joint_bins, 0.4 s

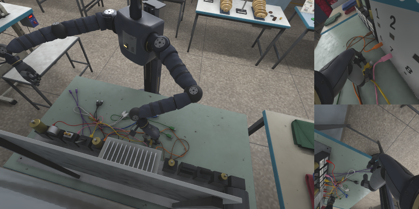R joints 86 29 -81 28 -66 98 -103, 656 -244 154, -24 91 -34, 9 -33 -94, 10, tips 18 29 107, 18 65 108, 6 43 74, -10 41 66, -22 40 59. L joints 62 71 -84 107 49 -103 161, 439 482 5, 23 11 -97, 45 -89 1, 4, tips 19 -33 106, 19 -59 109, 7 -45 63, -11 -43 56, -22 -42 51. Torso joints 660. Base. Camera 683 678 862, -46 -34 -82, -65 76 5

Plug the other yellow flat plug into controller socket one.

128 128 128 128 128 128 128 28 128 128 128 128 128 128 128 128 128 128 128 128 128 128 128 128 127 128 126 128 129 127 0 128 128 128 128 128 128 128 128 128 128 128 128 128 128 128 128 128 128 128
